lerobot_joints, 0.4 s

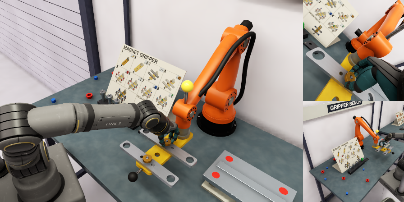R joints -84 -31 -96 110 -22 34 -17, 483 -123 168, 0 0 -100, 98 18 0, 22, tips 12 21 105, 18 56 106, 4 55 105. Torso joints 553. Base. Camera 123 -597 782, 42 68 -60, 86 -52 1
{"j1.pos": -84.2, "j2.pos": -30.8, "j3.pos": -95.5, "j4.pos": 110.5, "j5.pos": -21.9, "j6.pos": 33.8, "j7.pos": -16.9, "grip.pos": 27, "thumb_x.pos": 11.7, "thumb_y.pos": 21.3, "thumb_z.pos": 104.7, "index_x.pos": 17.7, "index_y.pos": 56.2, "index_z.pos": 105.6, "middle_x.pos": 3.6, "middle_y.pos": 54.8, "middle_z.pos": 105.2, "t1.pos": 553.0, "forward.pos": 0.0, "left.pos": 0.0, "turn_left.pos": 0.0}

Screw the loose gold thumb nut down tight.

{"j1.pos": -99.1, "j2.pos": -6.1, "j3.pos": -112.3, "j4.pos": 115.9, "j5.pos": -25.1, "j6.pos": 27.3, "j7.pos": 28.0, "grip.pos": 8, "thumb_x.pos": 14.7, "thumb_y.pos": 35.3, "thumb_z.pos": 100.7, "index_x.pos": 17.7, "index_y.pos": 46.1, "index_z.pos": 102.5, "middle_x.pos": 4.0, "middle_y.pos": 51.5, "middle_z.pos": 104.0, "t1.pos": 553.0, "forward.pos": 0.1, "left.pos": 0.0, "turn_left.pos": 0.0}
